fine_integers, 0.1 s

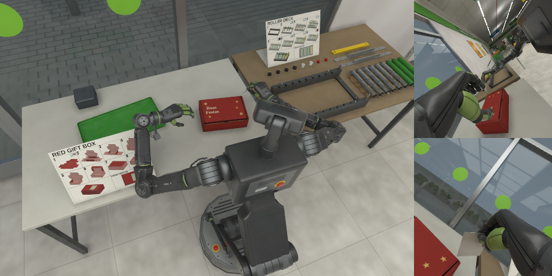R 537 -191 202, 75 26 -61, 58 20 79, 0, tips 15 43 123, 20 52 125, 4 51 125, -12 50 121, -27 49 110. L 364 221 292, 8 -61 -79, -11 78 -61, 52, tips 15 -14 124, 21 -81 125, 4 -81 125, -12 -81 122, -27 -83 109. Base. Camera -406 393 1319, 52 -19 -83, -31 -95 2
53718,-19092,20235,14138,19838,9793,0,1516,4311,12311,2018,5237,12512,411,5149,12503,-1223,5017,12110,-2730,4931,10959,36408,22087,29198,-2002,29243,-10031,5212,1511,-1353,12437,2096,-8074,12515,407,-8055,12541,-1230,-8090,12181,-2747,-8298,10943,0,0,0

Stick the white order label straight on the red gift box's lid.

53607,-18945,20335,14131,19837,9758,0,1750,5216,11997,2053,4348,12175,442,4786,12316,-1223,5010,12110,-2735,4971,10959,36281,22250,29210,-2004,29217,-10061,5230,1524,-1346,12448,2092,-8045,12563,405,-7986,12493,-1233,-8158,12179,-2748,-8332,10941,-1579,-2287,-478
